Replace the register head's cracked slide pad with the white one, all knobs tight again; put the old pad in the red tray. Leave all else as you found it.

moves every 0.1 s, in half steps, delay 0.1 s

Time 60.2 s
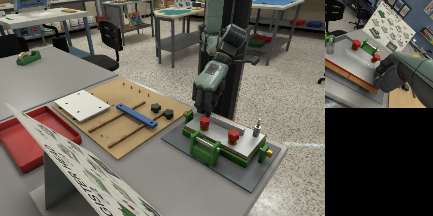C532 R539603408495600496427494431008t519542648i531568650m508570650r487548577e560574517

R500456500t502510497i499493498r500500497
R500440500r500500497
R498432501t503511497r500501497
R498436501t503512496i498493497m500495498r500501497
R493448504t503513496i498492497r500501497
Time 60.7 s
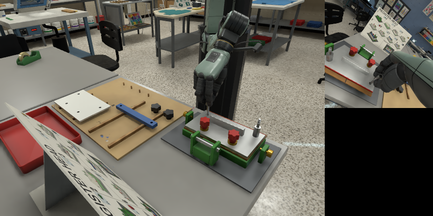C532 R539591408495600495427493432007t519542648i532567650m508569649r487549572e560574512

R476468511t502514496m500494498r500501497
R459490522500498500500
R438508534m500494497r500501498
R425522542500496500500
R420530546500494500500
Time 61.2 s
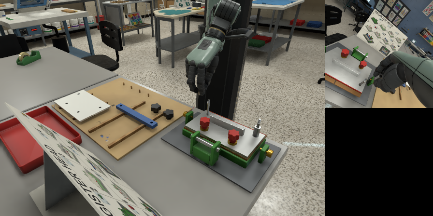C532 R530584413496600496428494431006t519543648i532567650m508569650r487551568e560574513

R419534544499494503500
R419536544499496503500
R419536544499496503500
R419536544499496503500
R419536544501496502500
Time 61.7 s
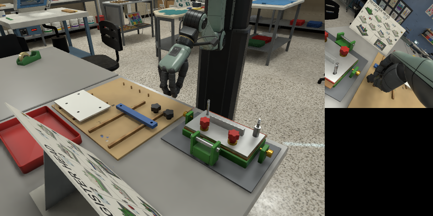C532 R507594425496600495432494427006t519543648i532567650m508569649r487551567e565573522

R422534542501496502500t504513496i497491497r500501500
R427532538
R438530534499498503500
R453528526
R471534517
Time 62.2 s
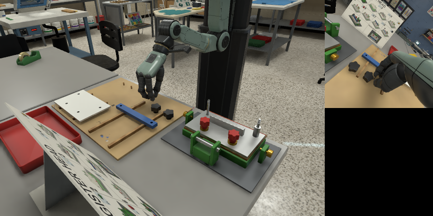C532 R486604437496600495435493424007t519543648i531568650m508569649r487552567e567574519

R485542510
R495540503
R500530500
R500516500t503513496m500495498
Rt502509497i499493497m500497499
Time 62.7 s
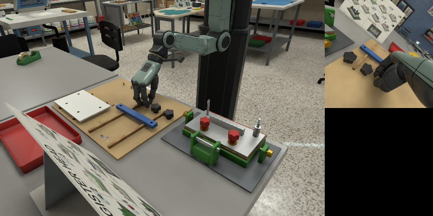C532 R483613438495600495435493424007t519543648i531568650m508569649r487552567e568573519

hold
hold
Rt502508498i498494498m500497499
Rt501504499i499497499m500499499
Rt501500500i500501500m500501500
Rt500499500
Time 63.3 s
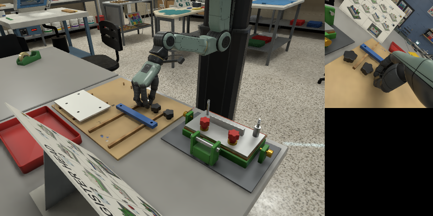C532 R483613439495600495435493424007t519542648i531567650m508570649r487552567e568573519

Ri500501500m500501500
Rt500499500m500501500
Rt500498500i500502500m500502500
R500498500t500494500i500507500m500506500r500499502
R500480500t500491500i499512499m500509500r500498506
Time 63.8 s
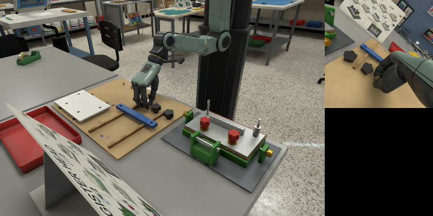C532 R483613439495600495435493424016t519538648i532572650m508574649r487552568e568573519

R502458499t500499500i499503500m500501500r500497508
R505448497t500499500i500501500m500501500r500498508
R513448491t501496500i500503500m500504500r500499506
R534452475t500496500m500505500
R557458460
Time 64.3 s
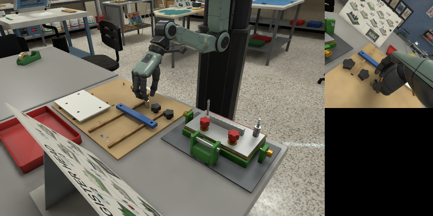C532 R485601437495600495435493425028t519532648i531579650m508580649r487548578e567574518

R572466450501498497500r500500501
R582472443499496498500
R585474439500496500500
R585474439499496498500
R585474439499496498500
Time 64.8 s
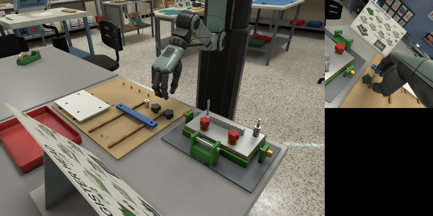C532 R506593422495600495436493423031t519531649i531581650m508582650r487548580e564574519

R585476439499496498500
R586478438501496497500
R586480438501496497500
R586484438499496498500
R587490440499496498500
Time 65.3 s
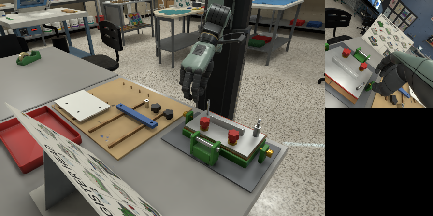C532 R530586405495600495439493421031t519531649i531581650m508582650r487548580e559574510

R587494440501496497500
R586498438501496497500
R586500438499496498500
R586502441499496498500
R577502447
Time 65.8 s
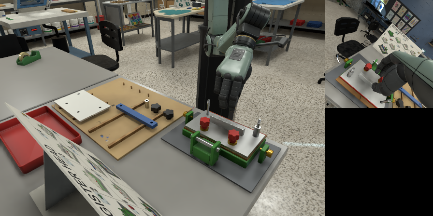C532 R555586389495600495441493420031t519531649i531581650m508582650r487548580e561572495

R567500453
R554500462
R539500472
R522500486
hold
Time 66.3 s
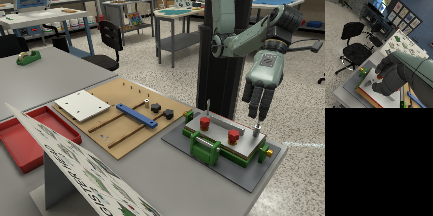C532 R570586378496600495441493419031t519531649i531581650m508582650r487548580e567569483

hold
hold
hold
hold
R499524498
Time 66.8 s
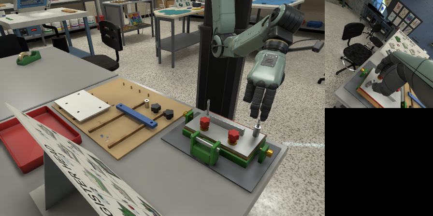C532 R571586378496600495442493419031t519531649i531581650m508582650r487548580e567569483

R499550498
R498562501
R498562501498498501500
R500552500
R500536500t500501500i500499500m500499500
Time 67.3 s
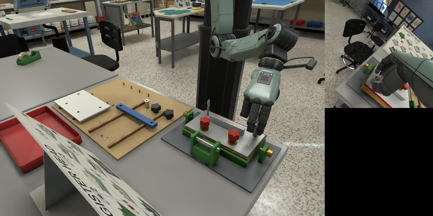C532 R570600378496600495442493419031t519531649i531581650m508582650r487548580e566571487

R501518502t500505500i500496500m500496500
Ri500496500
Rt500504500i500496500m500496500
Rt500504500i500496500m500496500
Ri500496500m500496500
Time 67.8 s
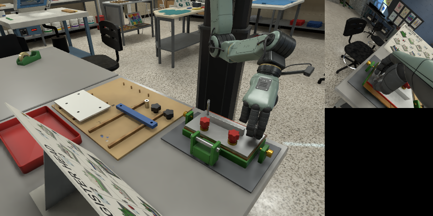C532 R570603378496600494442493419020t519537649i531576650m508576650r487548580e566571489

Rt500504500i500496500m500496500
Rt500504500i500495500m500496500
Rt500504500i500495500m500496500
Rt500499500i500495500m500496500
Ri500499500m500495500
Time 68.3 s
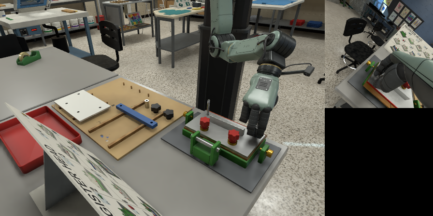C532 R571603378496600494442493419011t519540649i531570650m508571650r487548580e566571489

Rt500505498i499499499m500499499
Rt501513497i499497499m500498499r500500497
Rt501513496i499496498m500499498r500500496
Rt501511497i499495498m500497498
R499500498t501511497i499494498m500496498r500500497
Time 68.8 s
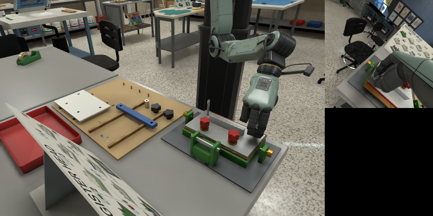C532 R571603378496600494442493419008t520542648i531569650m508569649r487548576e566571489

Rr500500497
Rt501512496r500500497
R499496498t501514496i499494498m500495498r500501497
R499478498r500501497
R499456498r500501497
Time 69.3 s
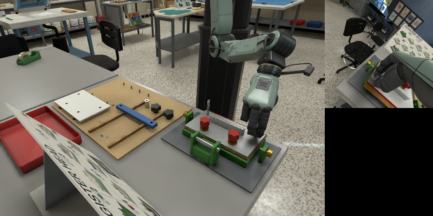C532 R571601378496600494442493419007t520542648i531568650m508569649r487549571e566571488

R499436498r500501497
R497426499
R496432501
R492446506m499495498r500502499
R473464518
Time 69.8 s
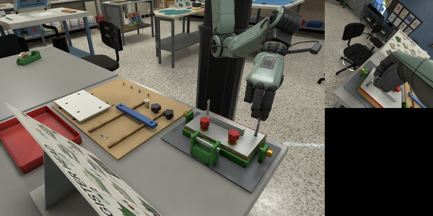C532 R570586378496600494442492419007t520543648i531568650m508569649r487550568e567570484

R453478534
R434494549
R422504559
R415510563
R415514563
